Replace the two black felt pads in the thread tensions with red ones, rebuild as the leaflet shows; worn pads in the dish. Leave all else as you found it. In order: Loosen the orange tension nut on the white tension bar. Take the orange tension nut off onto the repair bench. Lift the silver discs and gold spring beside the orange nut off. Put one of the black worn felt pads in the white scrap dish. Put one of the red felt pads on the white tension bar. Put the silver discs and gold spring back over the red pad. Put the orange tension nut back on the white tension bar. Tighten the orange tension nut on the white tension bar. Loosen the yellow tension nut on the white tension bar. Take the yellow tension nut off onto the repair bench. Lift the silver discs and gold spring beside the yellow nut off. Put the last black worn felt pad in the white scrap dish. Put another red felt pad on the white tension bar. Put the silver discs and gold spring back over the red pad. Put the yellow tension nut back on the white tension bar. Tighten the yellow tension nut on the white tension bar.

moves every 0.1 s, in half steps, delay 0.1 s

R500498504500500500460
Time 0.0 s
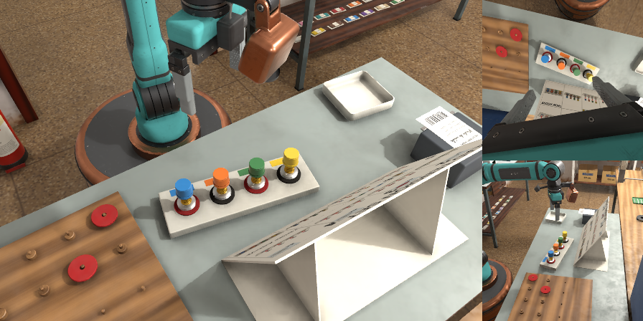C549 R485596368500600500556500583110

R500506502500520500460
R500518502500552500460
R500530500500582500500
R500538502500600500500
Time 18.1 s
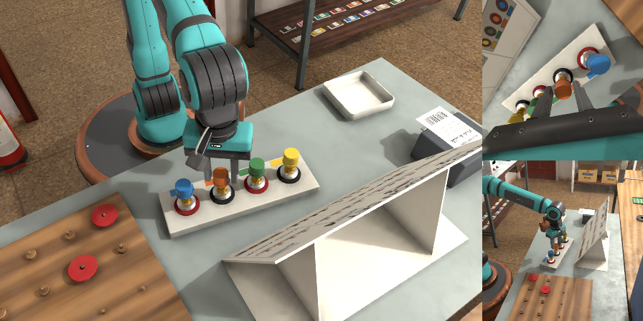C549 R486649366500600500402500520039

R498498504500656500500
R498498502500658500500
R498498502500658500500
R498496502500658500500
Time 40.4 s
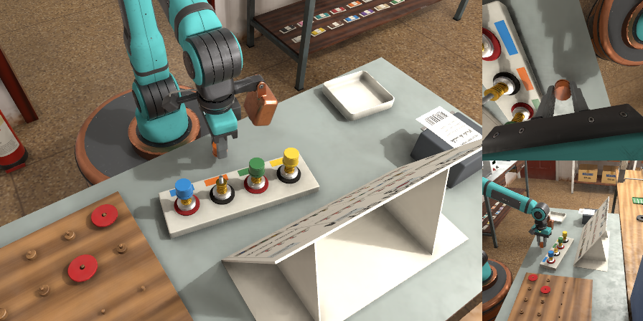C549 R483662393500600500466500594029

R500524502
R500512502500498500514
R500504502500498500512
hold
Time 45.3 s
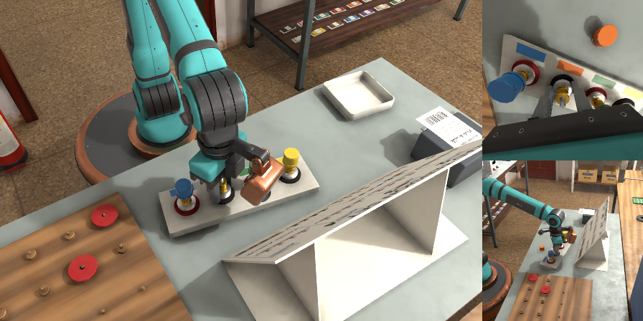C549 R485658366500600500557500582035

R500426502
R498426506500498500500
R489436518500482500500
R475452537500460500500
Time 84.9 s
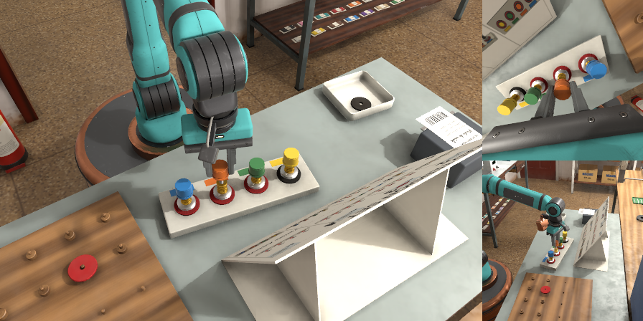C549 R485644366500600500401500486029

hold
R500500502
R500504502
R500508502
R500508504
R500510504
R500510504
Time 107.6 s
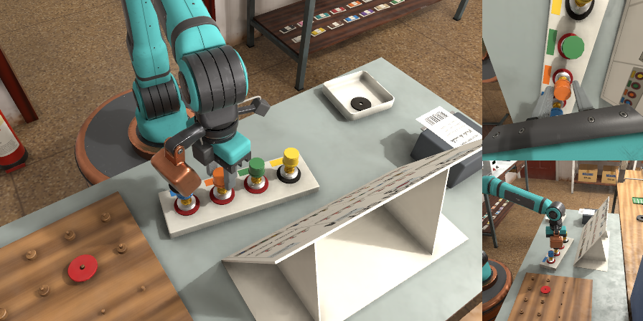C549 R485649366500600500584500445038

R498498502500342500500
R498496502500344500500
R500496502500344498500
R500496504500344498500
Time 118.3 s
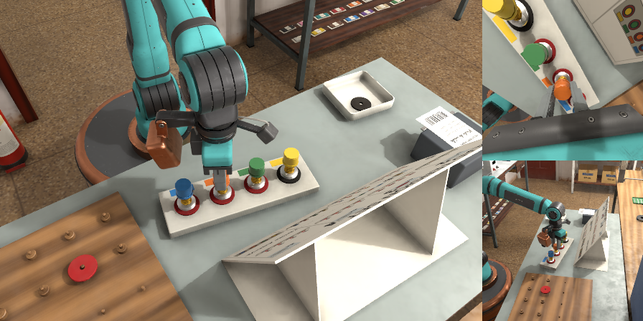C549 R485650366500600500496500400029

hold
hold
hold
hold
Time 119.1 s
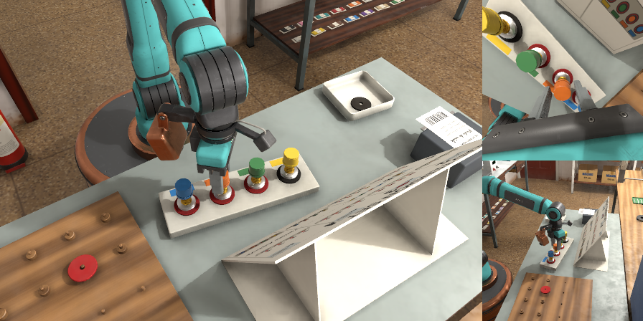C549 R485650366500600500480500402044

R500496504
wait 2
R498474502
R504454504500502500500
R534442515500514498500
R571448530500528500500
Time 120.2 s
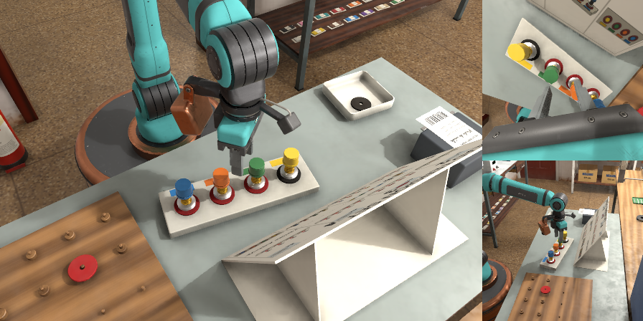C549 R500641372499600500460499408044

R609496543500546498500
R585496533502536498500
R555496522
hold
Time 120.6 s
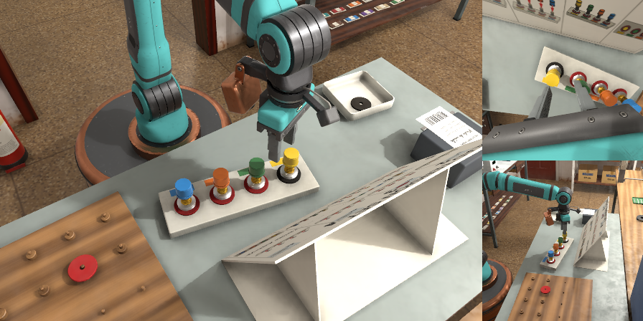C549 R517640378500600500440500420044

R510498506500504500500
hold
hold
hold
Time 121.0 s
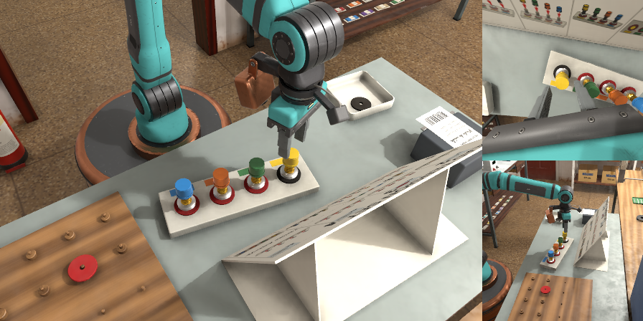C549 R519640378500600500438500422044

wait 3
R500524504
R500548504
R500556504
R500544504
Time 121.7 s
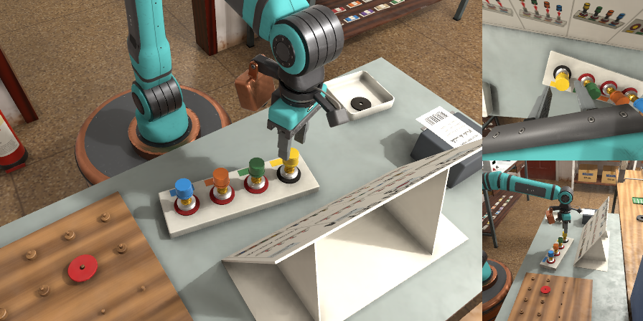C549 R519643379500600500438500422044

R500524504
R500512504
hold
hold
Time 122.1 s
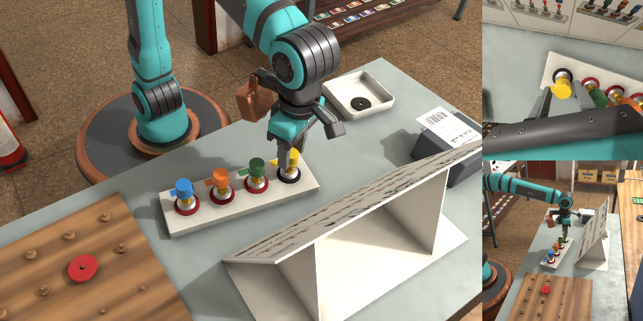C549 R519649379500600500438500422044

hold
R498498502500500500460
R498498502500500500460
R498498502500500500466
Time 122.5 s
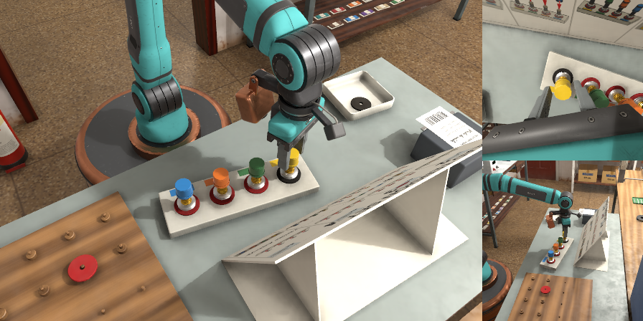C549 R519649379500600500438500422030

hold
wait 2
R500498504500454498500
R500498504500410500500
R500498504500368500500
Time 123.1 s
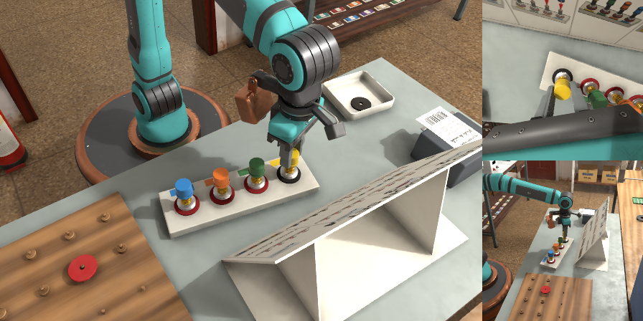C549 R519649379500600500444500417029

R500498504500350500500
R500498502500344500500
R500498502500342500500
R500498502500342500500
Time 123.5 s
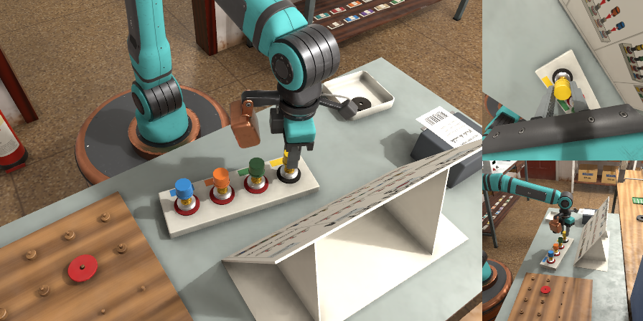C549 R519649379500600500526500403029

R500498504500342500500
R500498504500342500500
R500498504500342500500
R502498502500342500500
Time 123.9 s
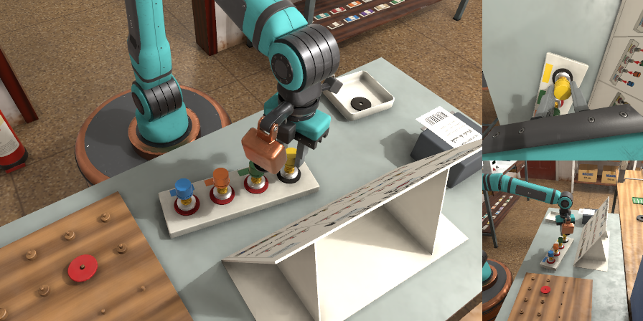C549 R519649379500600500583500445029

R502498502500342500500
R502498502500342500500
R500498502500342500500
R500498502500342500500
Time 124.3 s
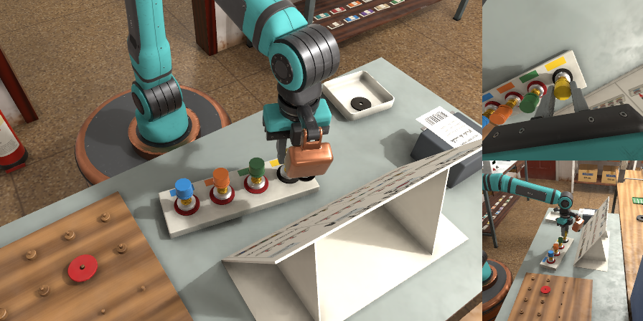C549 R519649379500600500594500533029

R500498502500342500500
R500498502500342500500
R500498502500342500500
R500498502500342500500
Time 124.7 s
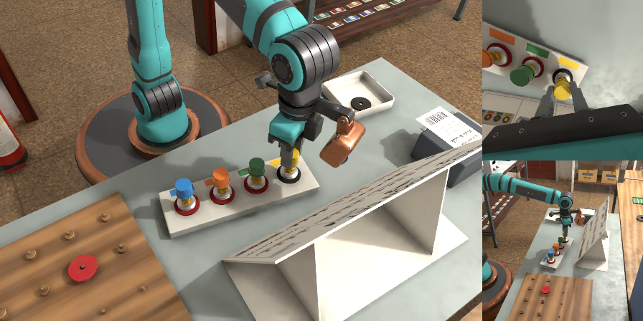C549 R519649379500600500539500592029

R500498502500342500500
R500498502500342500500
R500498502500342500500
R500498502500342500500
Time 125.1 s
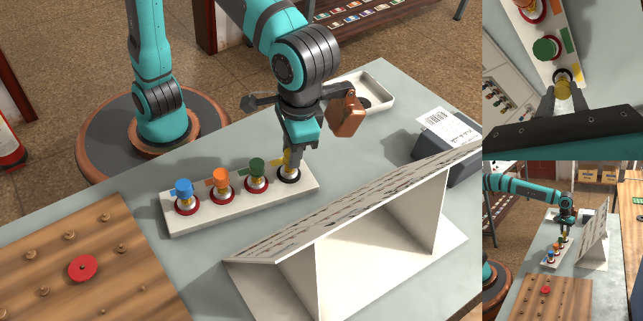C549 R519649379500600500469500595029

R500498500500342500500
R500498500500342500500
R502498500500342500500
R502498502500342500500
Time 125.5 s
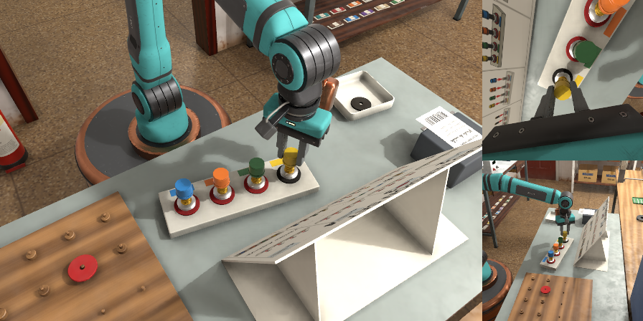C549 R519649379500600500409500542029

R502498502500350500500
R502498502500388500500
hold
hold
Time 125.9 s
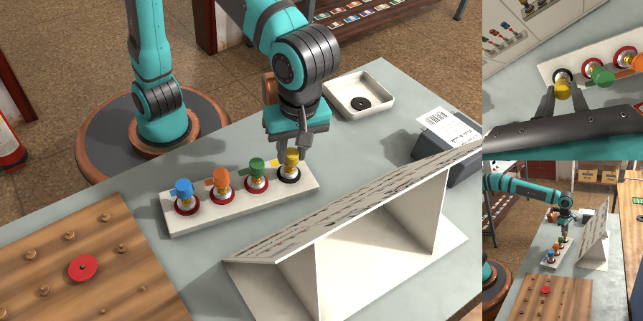C549 R519649379500600500404500471029

hold
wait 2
R500498502
hold
hold
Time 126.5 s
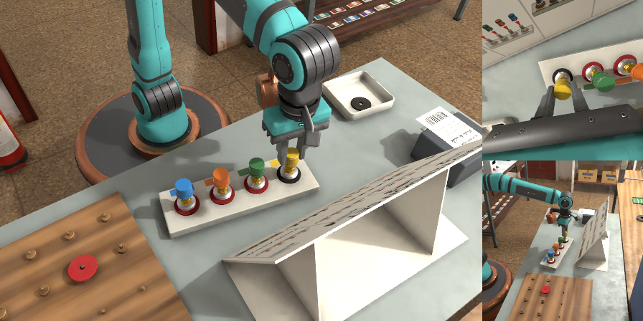C549 R519649379500600500407500464029

hold
R500498502500500500500
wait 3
R500498502500500500514
R500498502500500500509
R500496502500502500500
R498496502500530500500
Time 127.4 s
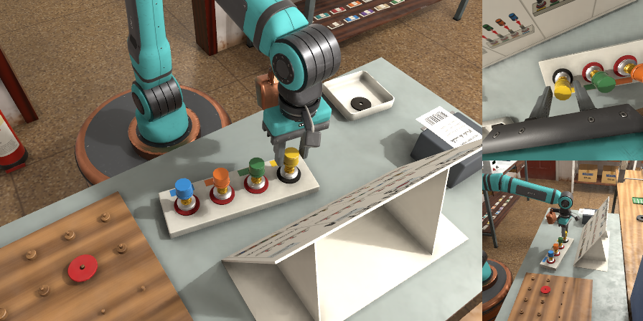C549 R519649379500600500407500463038

R500496502500574498500
R500498502500616498500
R500498502500642500500
R500498502500652500500
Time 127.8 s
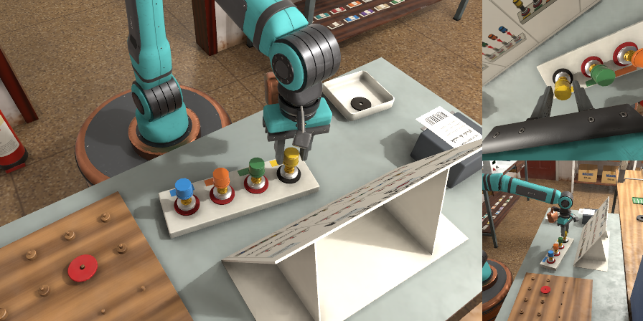C549 R519649379500600500401500490038

R498498502500656500500
R498498502500658500500
R498498502500658500500
R498498502500658500500
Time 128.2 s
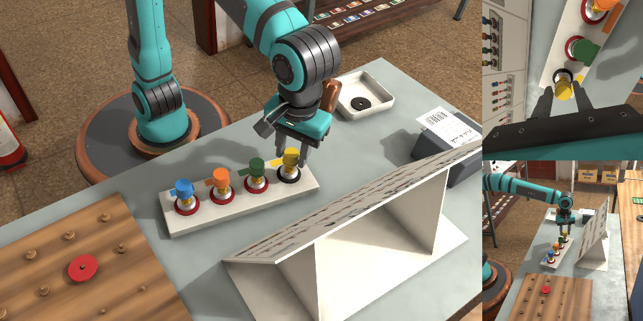C549 R519649379500600500423500564038

R500498504500658500500
R500496504498658500500
R500496504498658500500
R500498502498656500500
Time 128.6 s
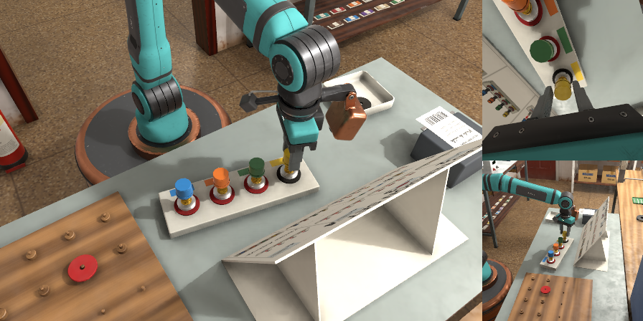C549 R519649379500600501495499600038

R500498502500656500500
R500498502500658500500
R500498502500658500500
R498496502500658500500
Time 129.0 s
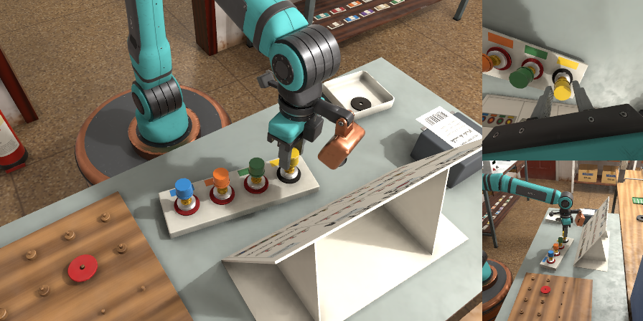C549 R519649379500600500570500572038

R498496502500658500500
R498496504500658500500
R500496504500658500500
R500498504500656502500
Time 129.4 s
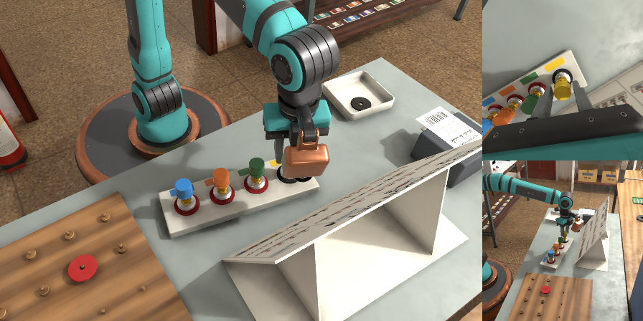C549 R519649379501600501599500487038

R500498502500656502500
R500498502500656502500
R500496502500658500500
R500496502500658500500
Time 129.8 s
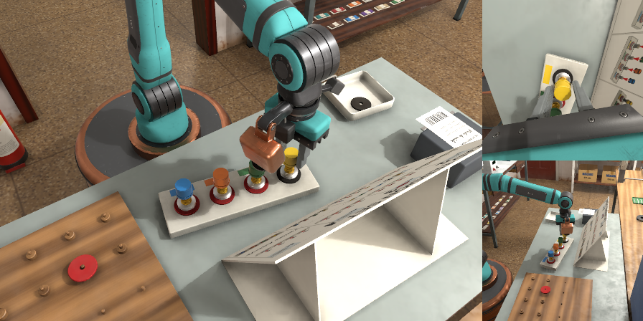C549 R519649379500600500558500419038

R498496502500658500500
R498498500500658500500
R498498500500658500500
R498498502500630500500
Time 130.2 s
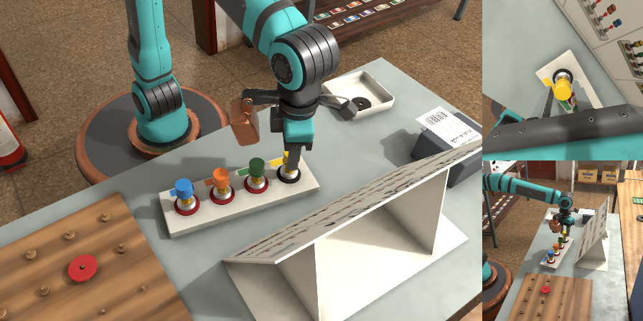C549 R519649379500600500480500402038

R500498502500584500500
hold
R500498502
hold
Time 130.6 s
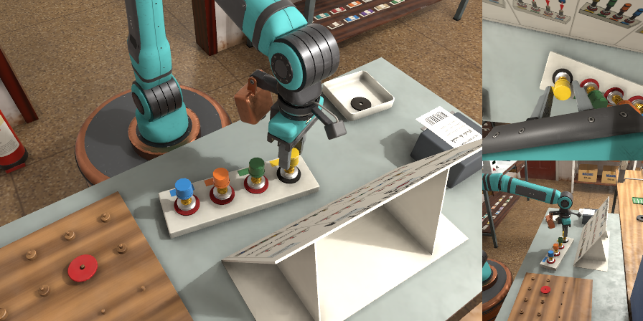C549 R519649379500600500439500421038

R498498502500502500500
hold
hold
R500496502500500500462
hold
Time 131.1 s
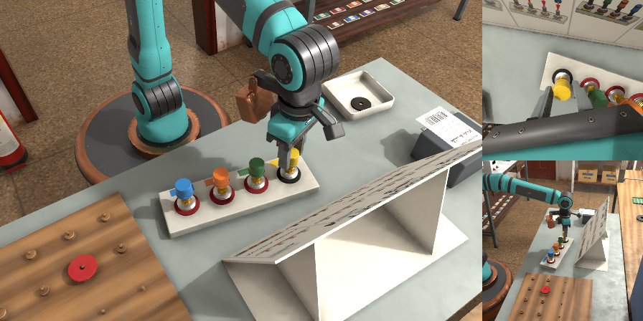C549 R519649378500600500437500422038

hold
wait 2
R500496502500470500500
R500498502500426500500
R498498502500384500500
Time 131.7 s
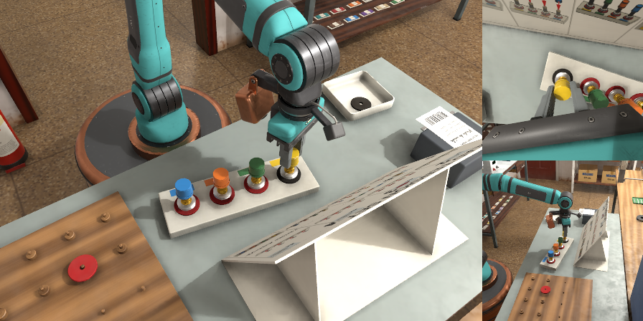C549 R519649379500600500439500421029

R498498502500358500500
R498496502500348500500
R498496502500344500500
R498496502500344500500
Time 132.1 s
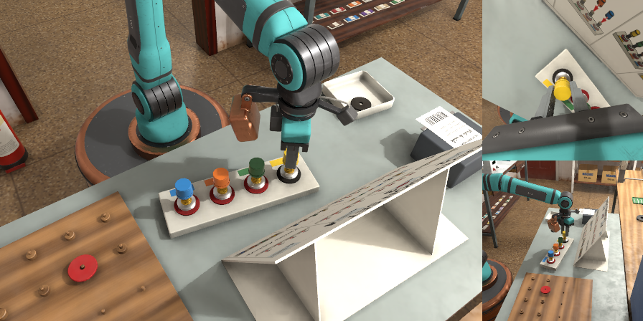C549 R519649379500600500498500400029

R500496502500344500500
R500496502500342500500
R500496502500342500500
R500496502500342500500
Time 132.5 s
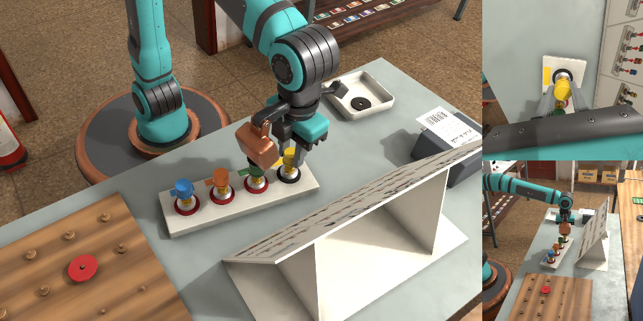C549 R519649379500600500572500430029

R500496502500342500500
R500496502500342500500
R500496502500342500500
R500496502500342500500
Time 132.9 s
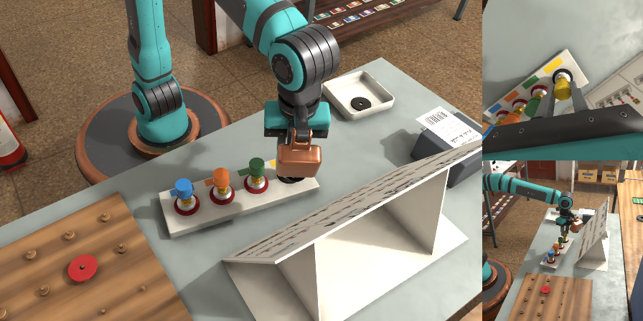C549 R519649379500600500600500506029

R500496502500342500500
R500496502500342500500
R500496502500342500500
R500496502500342500500
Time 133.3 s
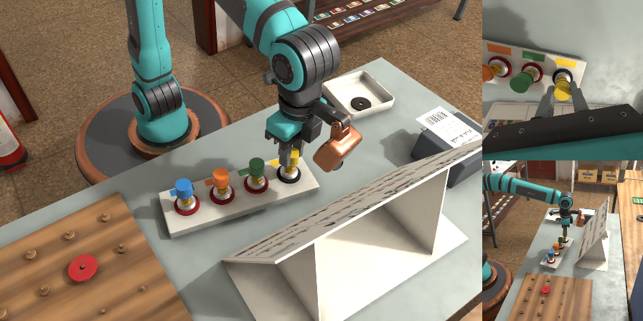C549 R519649379500600500564500577029

R498496502500342500500
R498496502500342500500
R498496502500344500500
R500496502500344500500
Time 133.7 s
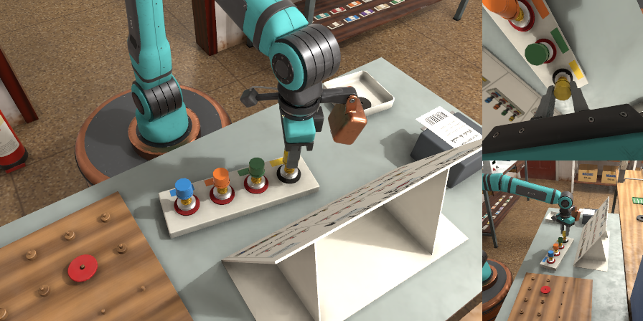C549 R519649379500600500487500599029

R500496502500342500500
R500496502500342500500
R500496502500342500500
R500496502500342500500
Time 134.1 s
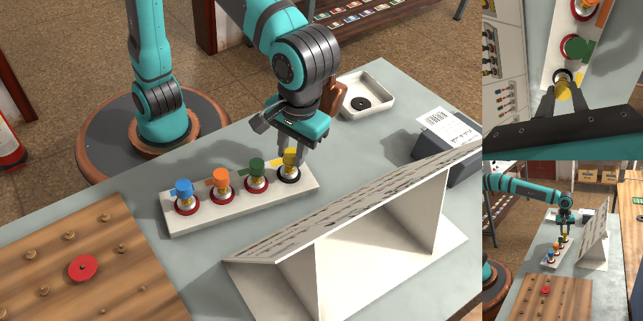C549 R519649379500600500419500558029

R500496502500342500500
R500496504500370500500
R500496504500416500500
hold
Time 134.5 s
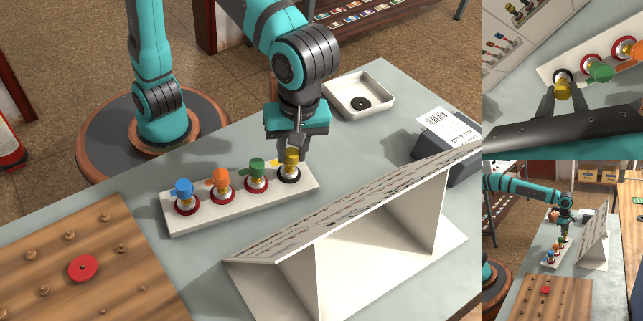C549 R519649379500600500402500481029

hold
hold
R500496502500498500500
hold
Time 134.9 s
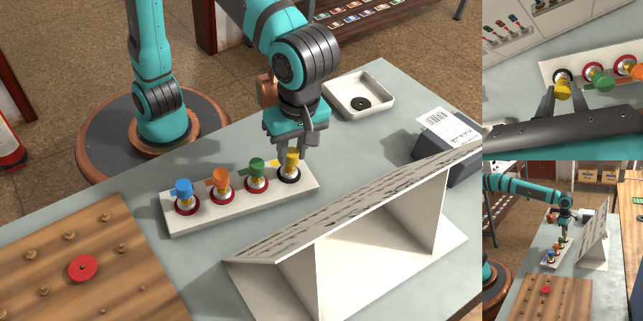C549 R519649379500600500407500464029

hold
R500496502500500500514
R500496504500500500510
hold
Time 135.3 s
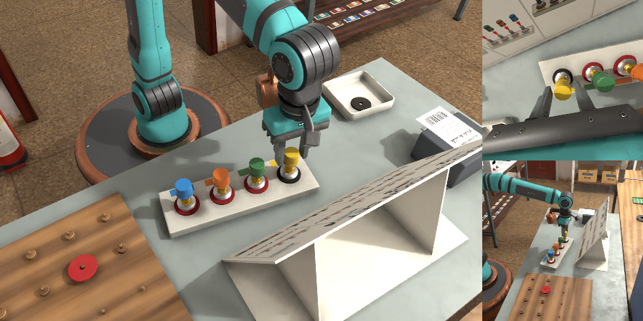C549 R519649379500600500407500464043

R498498502500528500500
R498498502500574500500
R498498502500616500500
R500498502500642500500
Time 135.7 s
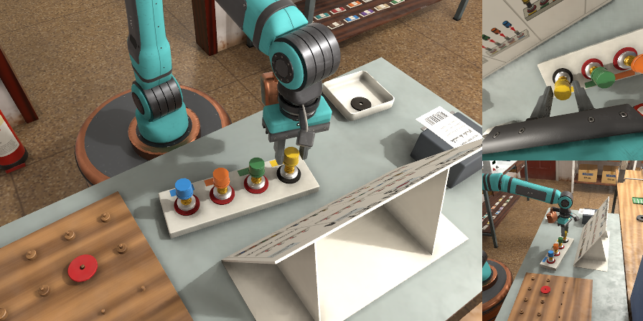C549 R519649379500600500401500490039

R500496502500652500500
R500496502500656498500
R498496502500658498500
R498498502500658498500
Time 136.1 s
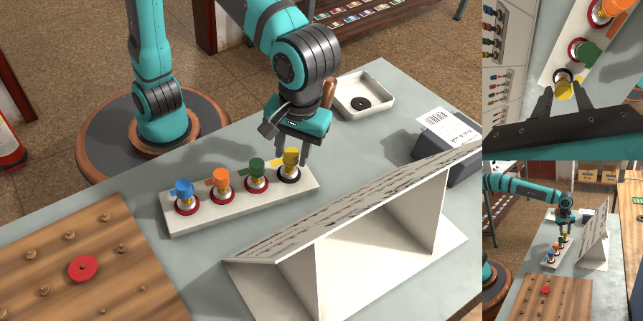C549 R519649379500600500423500564039

R498498502500658500500
R500500502500658500500
R500498502500658500500
R500498502500658500500
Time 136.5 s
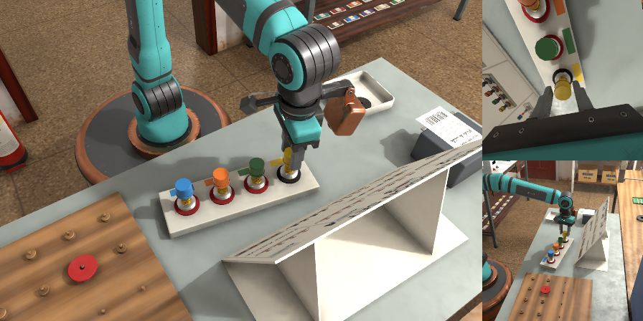C549 R519649379500600500485500599039

R500496504500656500500
R500498504500656500500
R500498504498656500500
R498498504498658500500
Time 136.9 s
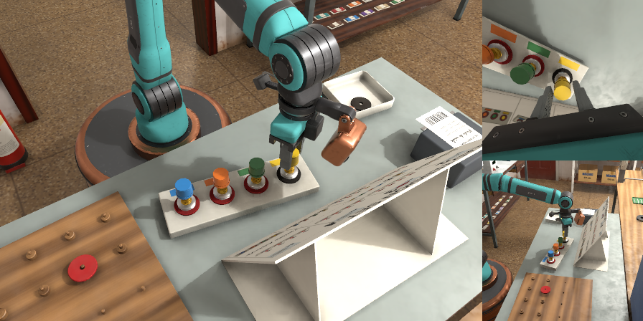C549 R519649379500600501570499572039

R498496502498658500500
R498496502500658500500
R500496502500658500500
R500498502500658500500
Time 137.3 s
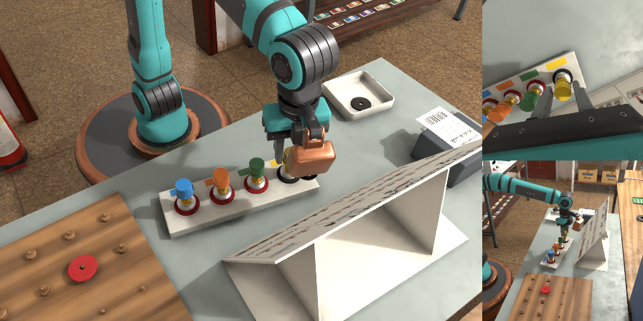C549 R519649379500600500600500498039

R500498502500658500500
R500498502500658500500
R498496502500658500500
R498498502500656500500
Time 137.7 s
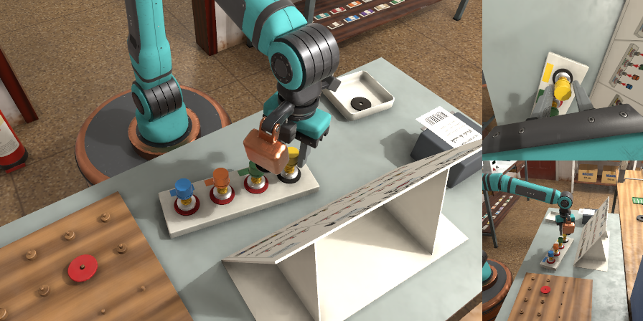C549 R519649379500600500573500432039

R498498502500656500500
R500498502502656500500
R500498502502658500500
R500496502502658500500
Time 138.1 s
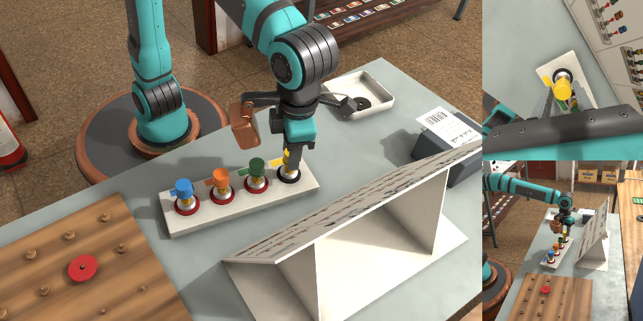C549 R519649379500600500490500400039

R500496502500630500500
R500496502500584500500
R500498502500542500500
hold
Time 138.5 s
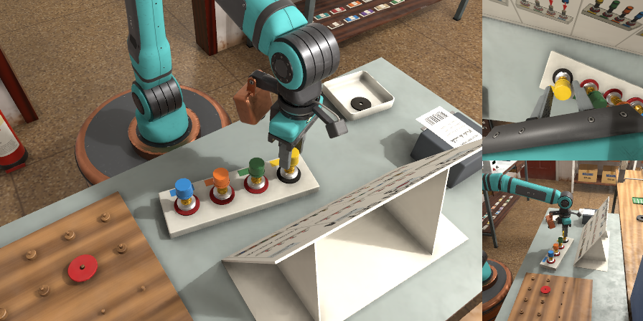C549 R519649379500600500440500420039

hold
hold
R500496504500500500461
hold
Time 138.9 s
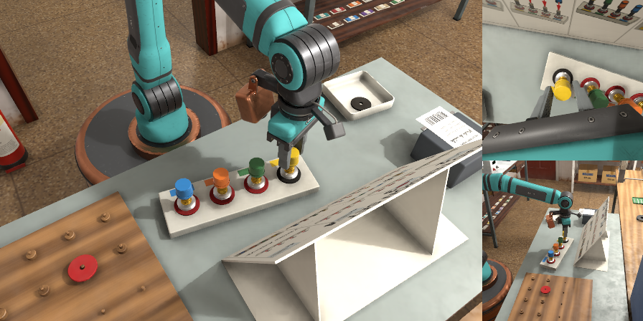C549 R519649379500600500437500422030

hold
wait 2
R500496504500472500500
R498496502500426500500
R498496502500384500500
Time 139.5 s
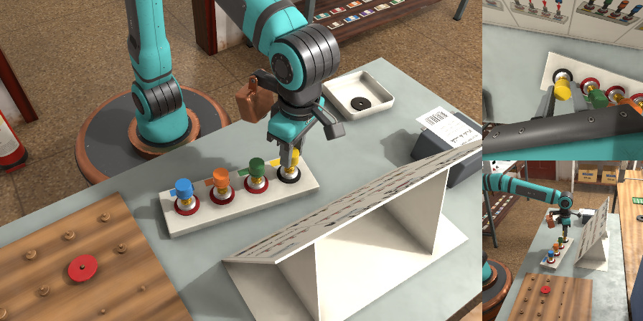C549 R519649379500600500441500419029

R498496502500358500500
R498496502500348500500
R498496502500344500500
R498496502500342500500
